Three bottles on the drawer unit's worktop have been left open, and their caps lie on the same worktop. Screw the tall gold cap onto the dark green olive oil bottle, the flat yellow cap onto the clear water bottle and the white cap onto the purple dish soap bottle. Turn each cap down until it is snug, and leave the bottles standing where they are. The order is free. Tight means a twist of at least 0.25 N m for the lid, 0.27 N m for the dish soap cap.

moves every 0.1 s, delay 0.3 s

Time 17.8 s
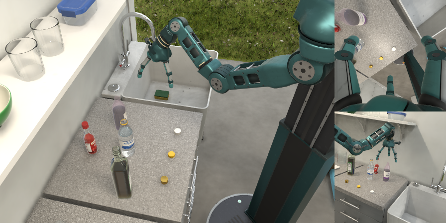C545 R491705513497600503599503512148t500416653i573542653m427542653e553680474

hold
R500499494500499500500t500506500i495497500m505497500
R501499486501498501500t500512500i490494500m510494500
R501505475503496504500i490494500m510494500
R502514465506494508500t500509500i491495500m509495500
R503519462507493511500t500506500i491495500m509495500
R503519466508493513500t500505500i491495500m509495500
R503519469508492513500t500505500i491495500m509495500
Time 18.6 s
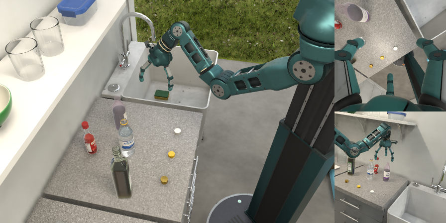C545 R492707505492600506598507517129t500427653i563536653m437536653e554685470

R503520469508491512500t500507500i491495500m509495500
R503521466507489509500t500508500i490494500m510495500
R503523463506486506500t500508500i490494500m510494500
R502525459504484503500t500508500i490494500m510494500
R502525458503484500500t500508500i490494500m510494500
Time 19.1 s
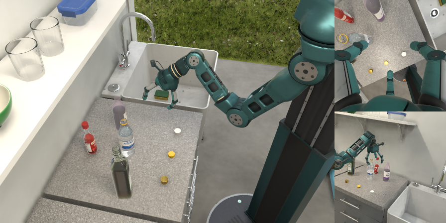C545 R493717487468593517591525534103t500437653i550529653m450529653e570703452

R503524459503483498500t500508500i490494500m510494500
R503524460503483498500t500508500i489494500m511494500
R503523461502483498500t500511500i489494500m511494500
R503522460501483496500t500512500i495497500m505497500
R502521461501484493500t500512500i496497500m505497500
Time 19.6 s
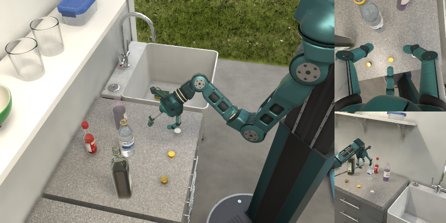C545 R494730465461591514575523561072t500449653i536520653m464521653e581710440

R501520464500485491500t500512500
R501520465499487489500t500507498i489494496m511494496
R502521465498488488500t500502500i499499500m501500500
R502522466499489489500t500504499i496498499m504498499
R502523470499491492500t500502500i504502501m496503501
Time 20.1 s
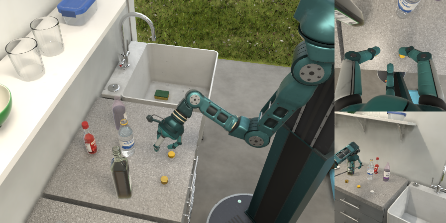C545 R496742444469595505556514582047t500466653i527516653m474515653e583711435

R502521478499494496500t500502500
R502517487499496499500
R501511495
R500504499500500500500
hold
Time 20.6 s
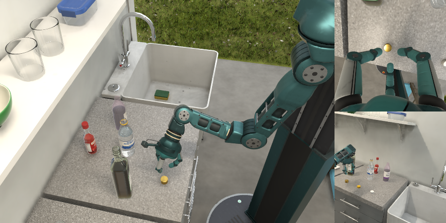C545 R497754428483598500544507590042t500470652i525514652m475514652e579710432

hold
R500500500
hold
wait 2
R500503500
R500510500e500509500
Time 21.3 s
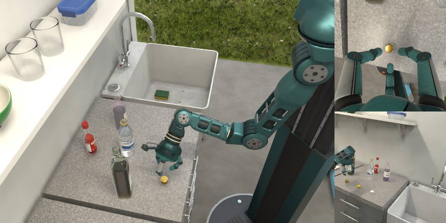C545 R497756428483598500543508590044t500470652i526515652m474515652e579710432

R500516500e500518500
R501518500e500521500
R500514500e500516500
R500508500e500508500
hold
hold
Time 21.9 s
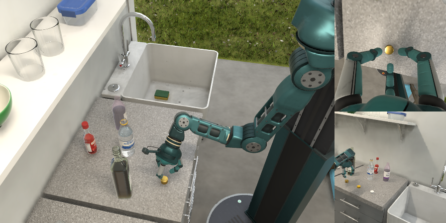C545 R497762428483598500543508590044t500470652i526515652m474515652e579716432

R499509499500500495500
R498519499500499490500
R497524499500499488500
R497524499500500489500
R499518499500500494500
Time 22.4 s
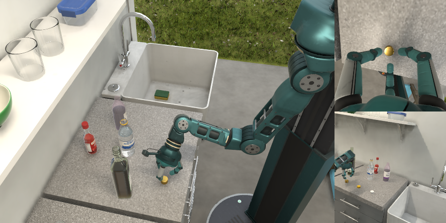C545 R497765428485599500543506590044t500470652i526515652m474515652e578718432

R500511499
R501505500
hold
hold
hold
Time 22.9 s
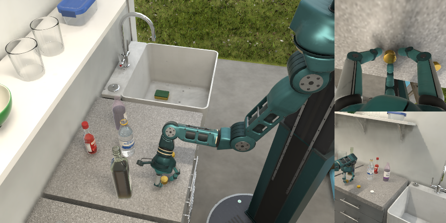C545 R497776427500600500543500590044t500470652i526515652m474515652e570715433

Rt500502500i498499500m502499500
Rt500504500i496498500m504498500
Rt500504500
Rt500504500i496498500m504498500
Rt500504500i496498500m504498500
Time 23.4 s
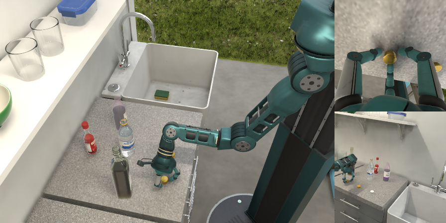C545 R497776427500600500543500590043t500470652i526515652m474515652e570715433

Rt500504500
Rt500504500i496498500m504498500
Rt500499500i496498500m499500500
Rt500505498i494497497m506496497
Rt500515493i482490490m519489490
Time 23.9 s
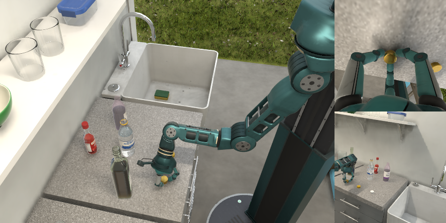C545 R497776427500600500543500590031t500476652i520512652m479512652e570715433

Rt500520491i478487486m524486486
Ri479488488
hold
Ri479488487m524486486
Rt500518491i478488487
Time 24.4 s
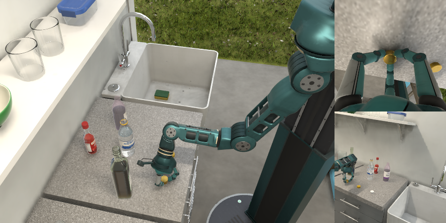C545 R497776427500600500543500590026t500479652i518510651m481511652e570715433

Rm525485485
Rt500519490i477487486
Rm526485484
Rt500520490i476487485m526484483
Ri475486485m527484483
R500498500t500521489i475486484m528484482
R500489499500500502500i474486484m528483482
R500477498500501504500t500522489i474486483m529483481
R499467496499503509500
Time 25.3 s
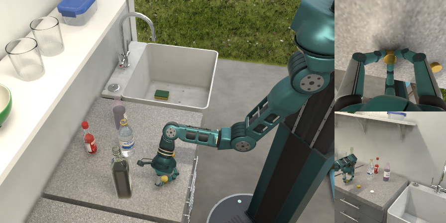C545 R497776427500600500543500590026t500479651i517510651m481511652e570715433

R498461495499505514500t500523487i472484481m531482479
R497461493499506516500t500524487m531481478
R495463491498506517500
R493462489496507517500
R490458488496507515500
